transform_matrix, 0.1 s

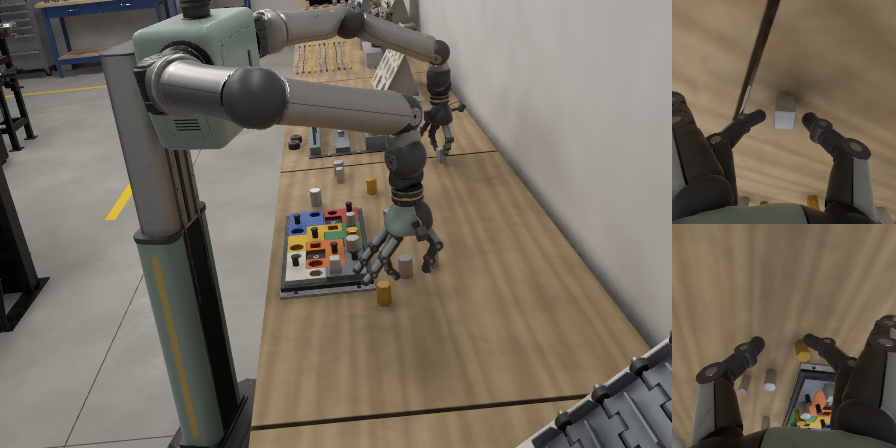R 540 -293 118, 0 0 -100, -89 -46 0, 44, tips 0 -32 145, 23 100 132, 0 30 146, -23 102 129. L 533 611 48, -1 0 -100, 57 -82 0, 42, tips 0 31 145, 23 -103 129, 0 -29 146, -23 -103 129. Base. Camera 694 -1444 772, -23 88 -42, 97 21 -9
right matrix: 0.457 -0.889 -0.004 0.540 -0.889 -0.457 0.002 -0.293 -0.004 0.003 -1.000 0.118; gripper: 0.044; thumb: 0.000 -0.032 0.145; index: 0.023 0.100 0.132; middle: 0.000 0.030 0.146; ring: -0.023 0.102 0.129
left matrix: 0.821 0.570 -0.005 0.533 0.570 -0.821 -0.002 0.611 -0.005 -0.001 -1.000 0.048; gripper: 0.042; thumb: 0.000 0.031 0.145; index: 0.023 -0.103 0.129; middle: 0.000 -0.029 0.146; ring: -0.023 -0.103 0.129
base: 0.000 0.000 0.000

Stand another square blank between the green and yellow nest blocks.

right matrix: 0.457 -0.889 -0.004 0.540 -0.889 -0.457 0.002 -0.293 -0.004 0.002 -1.000 0.118; gripper: 0.045; index: 0.023 0.103 0.129
left matrix: 0.822 0.570 -0.004 0.534 0.570 -0.822 -0.001 0.612 -0.004 -0.001 -1.000 0.047; thumb: 0.000 0.031 0.144; middle: 0.000 -0.030 0.146
